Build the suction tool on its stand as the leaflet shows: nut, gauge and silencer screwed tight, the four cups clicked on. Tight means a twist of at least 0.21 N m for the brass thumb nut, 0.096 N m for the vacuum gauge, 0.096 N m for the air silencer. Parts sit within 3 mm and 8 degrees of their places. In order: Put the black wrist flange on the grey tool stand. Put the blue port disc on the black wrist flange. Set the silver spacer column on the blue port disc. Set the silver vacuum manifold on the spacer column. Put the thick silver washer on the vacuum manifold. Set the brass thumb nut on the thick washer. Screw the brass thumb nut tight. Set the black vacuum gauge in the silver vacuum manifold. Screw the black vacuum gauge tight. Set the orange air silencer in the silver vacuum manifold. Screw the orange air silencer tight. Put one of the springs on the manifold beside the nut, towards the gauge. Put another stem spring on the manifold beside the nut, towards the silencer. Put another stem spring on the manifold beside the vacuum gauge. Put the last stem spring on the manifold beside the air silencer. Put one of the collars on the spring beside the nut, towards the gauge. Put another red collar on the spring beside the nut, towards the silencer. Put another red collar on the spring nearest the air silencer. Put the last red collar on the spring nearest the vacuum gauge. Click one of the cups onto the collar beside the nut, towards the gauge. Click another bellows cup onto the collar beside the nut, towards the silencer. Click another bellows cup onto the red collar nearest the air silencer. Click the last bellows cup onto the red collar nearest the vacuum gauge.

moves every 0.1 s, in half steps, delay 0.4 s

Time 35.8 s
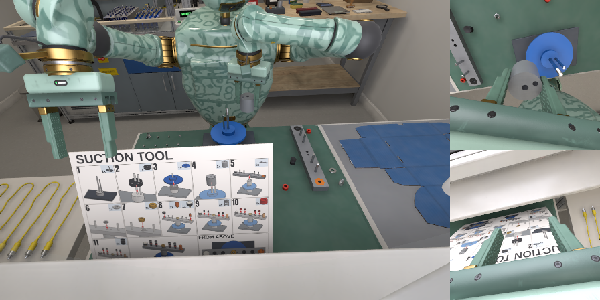C544 R443566316501586450400500498075e413546404 L512596400500600500413500549045e580551402

L500498500
hold
L499498504
L494500513
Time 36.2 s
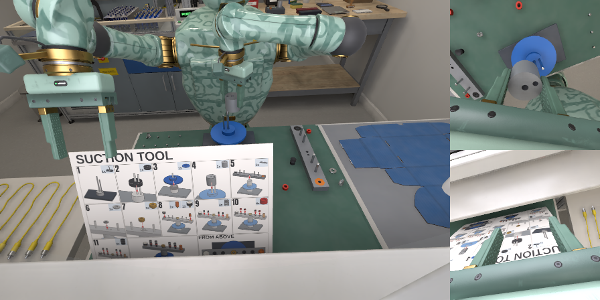C544 R443566316501586450400500498075e413546404 L505596399500600499419500559045e576551401

L486502523e485510493
L480506529502500501500
L480512529
L488512519
